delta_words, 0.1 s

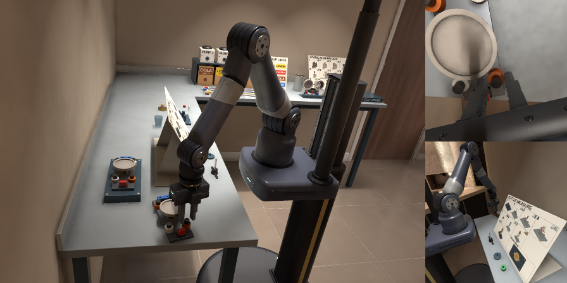R -11 628 770, 0 100 0, 85 0 52, 28. Base. Camera 676, 5 43 90, 99 -11 0

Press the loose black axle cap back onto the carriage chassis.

R up 18 B500500500
